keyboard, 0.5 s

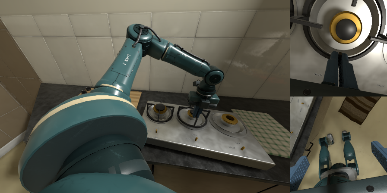R 377 15 4, 0 100 0, 50 0 -87, 110. L 254 350 348, 0 100 -1, 97 0 -23, 4. Base. Head 60 34. Camera 494, 0 56 83, 100 0 0

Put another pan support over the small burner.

L> d1 f3 x4
